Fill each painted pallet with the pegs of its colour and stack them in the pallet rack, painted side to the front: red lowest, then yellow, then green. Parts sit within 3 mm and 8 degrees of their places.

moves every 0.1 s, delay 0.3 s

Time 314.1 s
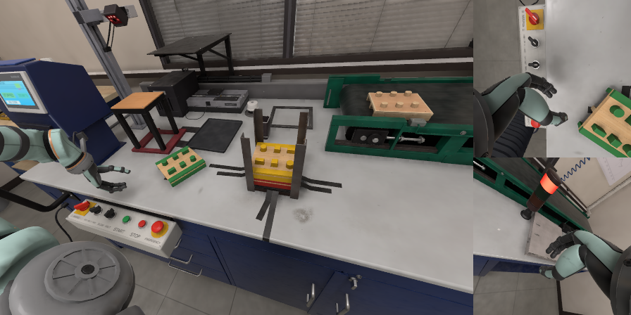C541 R654554227500600500580500560027t512520604i520559606m506559606e604524147 L402602356570562535555421528042t513488604i520434605m506433605e394513286 E538531

hold
hold
hold
L501499501
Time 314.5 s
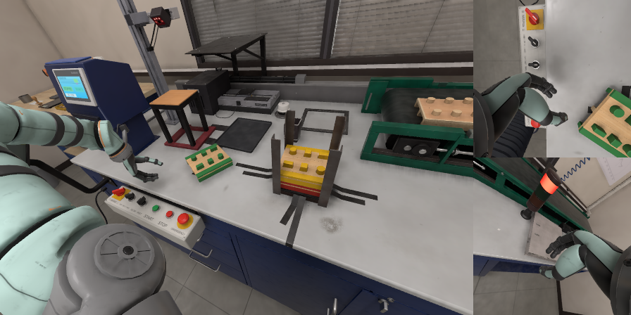C540 R654554211500600500586500551027t512520604i520559606m506559606e595524137 L416602366574562528558421522042t513488604i520434605m506433605e401514297 E544531

L508500510500501500500
L517501522
L527503534500502500500
L532504540501503500500
L528503535501502500500
L520501525501501500500
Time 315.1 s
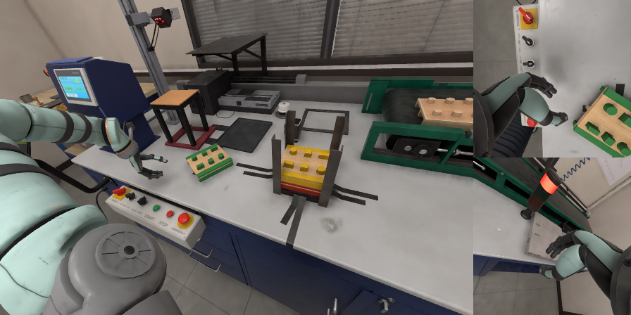C540 R654554211500600500586500551027t512520604i520559606m506559606e595524137 L420603371574562527558421521042t513488604i520434605m506433605e402516302 E544531

L510499513
hold
hold
hold
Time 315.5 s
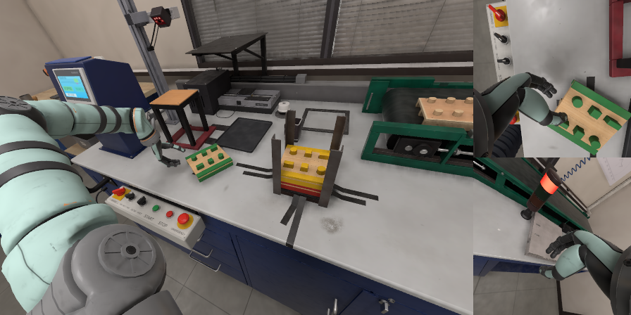C540 R654554211500600500586500551027t512520604i520559606m506559606e594524136 L432605386575562524559422519042t513488604i520434605m506433605e406525313 E544531

L501508500
L503518501
L505522501
L506522501
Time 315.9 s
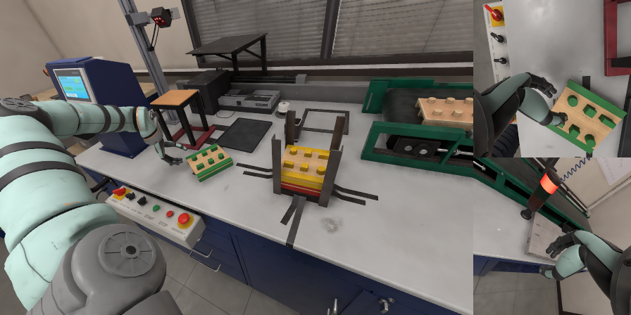C540 R654554211500600500586500551027t512520604i520559606m506559606e594524137 L433604387575562524559421519042t513488604i520434605m506433605e406525314 E544531

L507514502
L508506502
L511501502
L512498502
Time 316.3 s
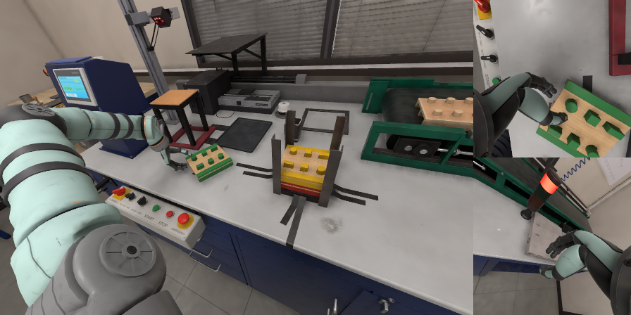C540 R654554211500600500586500551027t512520604i520559606m506559606e594524137 L435614388575562524559421519042t513488604i520434605m506433605e408530317 E544531

L508498501
hold
hold
hold
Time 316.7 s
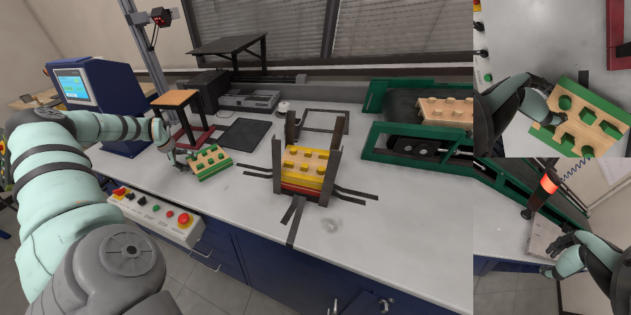C540 R654554211500600500586500551027t512520604i520559606m506559606e594524137 L440616389575562524559421519042t513488604i520434605m506433605e409532319 E544531

L498497498502500494500t500494500i500505500m499505500
L496497497504500487500
L495496497505500484500i500499500m500505500
L494495497505500484500t500496500m500505500
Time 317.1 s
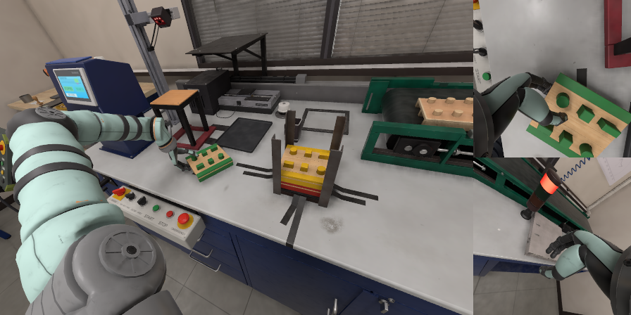C540 R654554211500600500586500551027t512520604i520559606m506559606e594524137 L441616389576561525558420519042t513488604i520433605m506433605e409532319 E544531

L494495497506500483500t500497500m500501500
L494496497506500483500t500497500m500500499
L495496498505500485500t500497500
L495496499505500487500t500497500
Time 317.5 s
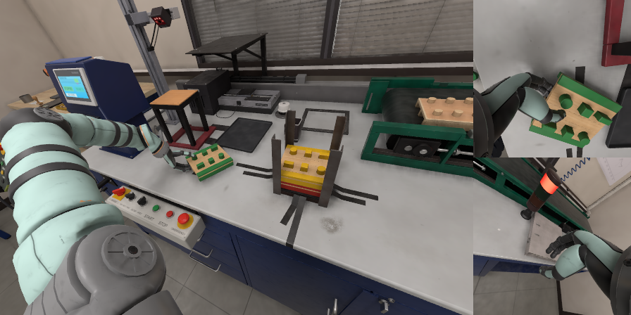C540 R654554211500600500586500551027t512520604i520559606m506559606e594524137 L439614388588539528537408513033t513482604i520434605m505438606e408531318 E544531

Lt500497500m500501500
L499498498501500498500t500497500m500501500
L500498498t500497500
Lt500497500m500501500
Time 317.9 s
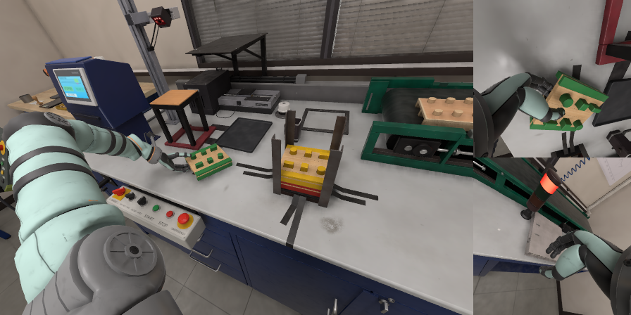C540 R654554211500600500586500551027t512520604i520559606m506559606e595524137 L437613388594518530517402506031t513478604i520433605m505436605e407533318 E544531

hold
Lt500498500
Lt500498500
Lt500497500
hold
Lt499497500
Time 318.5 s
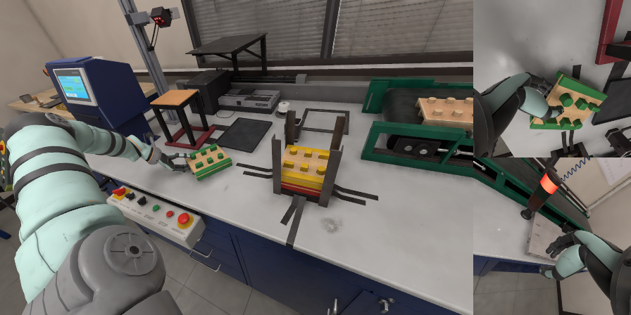C540 R654554211500600500586500551027t512520604i520559606m506559606e595524137 L437613388594518530517402505026t513474604i520433605m505435606e407534318 E544531

hold
Lt500497500
Lt500497500
hold
Lt500497500
Lt500497500
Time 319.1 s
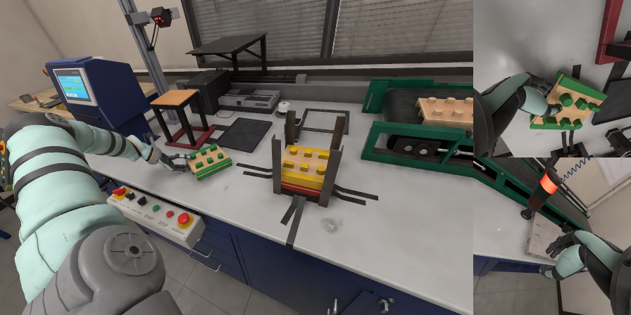C540 R654554211500600500586500551027t512520604i520559606m506559606e595524137 L437613388594518530517402505022t513469604i520433605m505435606e407534318 E544531

Lt500497500
Lt500497500
Lt500498499i500502500m500503499
Lt501489495i499507500m500508498
Lt503479488i499513498m499514495
